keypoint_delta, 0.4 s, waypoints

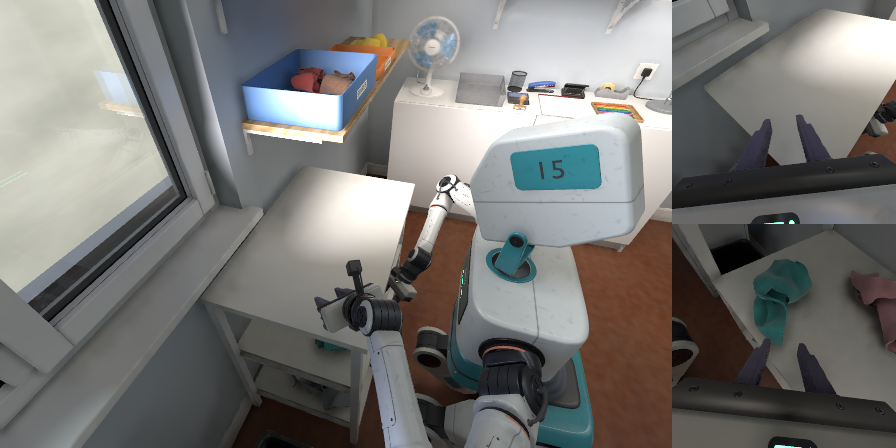R 117 1035 688, -56 78 -27, -44 0 90, 48. L -33 664 483, -37 67 65, 87 1 49, 44. Base. Camera 1545, -2 66 75, 100 2 0

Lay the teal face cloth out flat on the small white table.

R478512481516499482495499498 L500500500 B500500500
